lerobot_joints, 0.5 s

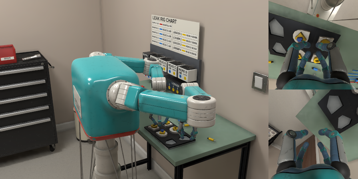R joints 67 81 -66 139 90 -83 62, 310 -289 100, 0 0 -100, 98 18 0, 41, tips 0 -28 123, 28 0 123, 0 27 123, -27 0 123. L joints 84 11 -76 106 -101 89 -92, 279 -60 60, 2 -2 -100, -92 38 -3, 24, tips 0 19 123, 19 0 123, 0 -19 123, -19 0 123. Torso joints 455. Base. Camera -304 -1295 752, 32 88 -35, 94 -35 -2
{"right_j1.pos": 66.7, "right_j2.pos": 81.3, "right_j3.pos": -65.7, "right_j4.pos": 138.8, "right_j5.pos": 89.7, "right_j6.pos": -82.9, "right_j7.pos": 62.1, "right_grip.pos": 33, "right_thumb_x.pos": 0.0, "right_thumb_y.pos": -27.5, "right_thumb_z.pos": 122.8, "right_index_x.pos": 27.8, "right_index_y.pos": 0.0, "right_index_z.pos": 123.5, "right_middle_x.pos": 0.0, "right_middle_y.pos": 27.0, "right_middle_z.pos": 122.7, "right_ring_x.pos": -27.3, "right_ring_y.pos": 0.0, "right_ring_z.pos": 123.2, "left_j1.pos": 84.1, "left_j2.pos": 10.5, "left_j3.pos": -76.5, "left_j4.pos": 106.0, "left_j5.pos": -100.7, "left_j6.pos": 89.1, "left_j7.pos": -91.6, "left_grip.pos": 19, "left_thumb_x.pos": 0.0, "left_thumb_y.pos": 18.7, "left_thumb_z.pos": 122.9, "left_index_x.pos": 19.2, "left_index_y.pos": 0.0, "left_index_z.pos": 122.8, "left_middle_x.pos": 0.0, "left_middle_y.pos": -19.2, "left_middle_z.pos": 123.0, "left_ring_x.pos": -18.8, "left_ring_y.pos": 0.0, "left_ring_z.pos": 122.7, "t1.pos": 455.2, "forward.pos": 0.0, "left.pos": 0.0, "turn_left.pos": 0.0}

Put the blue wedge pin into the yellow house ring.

{"right_j1.pos": 66.6, "right_j2.pos": 81.3, "right_j3.pos": -65.7, "right_j4.pos": 138.8, "right_j5.pos": 89.7, "right_j6.pos": -82.9, "right_j7.pos": 62.1, "right_grip.pos": 32, "right_thumb_x.pos": 0.0, "right_thumb_y.pos": -27.6, "right_thumb_z.pos": 122.8, "right_index_x.pos": 27.7, "right_index_y.pos": 0.0, "right_index_z.pos": 123.5, "right_middle_x.pos": 0.0, "right_middle_y.pos": 27.2, "right_middle_z.pos": 122.7, "right_ring_x.pos": -27.2, "right_ring_y.pos": 0.0, "right_ring_z.pos": 123.3, "left_j1.pos": 75.5, "left_j2.pos": 33.4, "left_j3.pos": -74.3, "left_j4.pos": 125.4, "left_j5.pos": -101.6, "left_j6.pos": 90.8, "left_j7.pos": -71.0, "left_grip.pos": 20, "left_thumb_x.pos": 0.0, "left_thumb_y.pos": 18.8, "left_thumb_z.pos": 123.0, "left_index_x.pos": 20.1, "left_index_y.pos": 0.0, "left_index_z.pos": 122.8, "left_middle_x.pos": 0.0, "left_middle_y.pos": -19.7, "left_middle_z.pos": 122.7, "left_ring_x.pos": -19.3, "left_ring_y.pos": 0.0, "left_ring_z.pos": 122.7, "t1.pos": 455.4, "forward.pos": 0.0, "left.pos": 0.0, "turn_left.pos": 0.0}
